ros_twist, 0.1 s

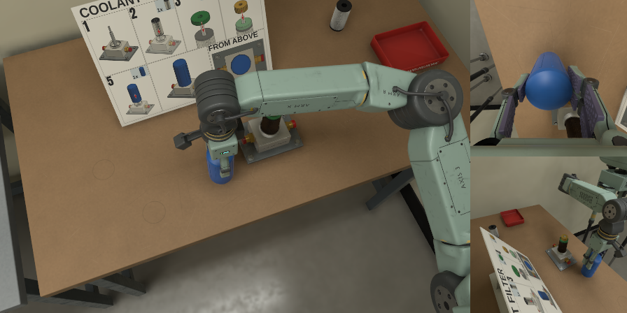R 589 403 103, 0 0 -100, 99 13 0, 58. Base. Camera 260 433 883, 38 -7 -92, -16 -99 1

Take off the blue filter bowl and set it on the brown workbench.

twist: {linear: {x: 0.000, y: 0.003, z: -0.024}, angular: {x: 0.00, y: 0.00, z: 0.00}}
gripper: {position: 0.049}
cmd_vel: {linear: {x: 0.000, y: 0.000}, angular: {z: 0.00}}
